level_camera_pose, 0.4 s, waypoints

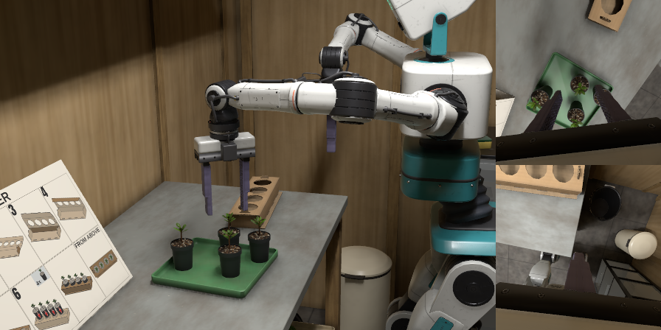R 225 544 1846, 0 100 0, 24 0 97, 0. L -63 554 1424, 0 100 0, 95 0 30, 72. Base. Camera 681, -1 30 95, 100 3 0
R556636711500600500524500597000 L484638606500600500595500530072 B500500500

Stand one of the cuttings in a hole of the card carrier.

R556636712500600500524500597000 L486655607
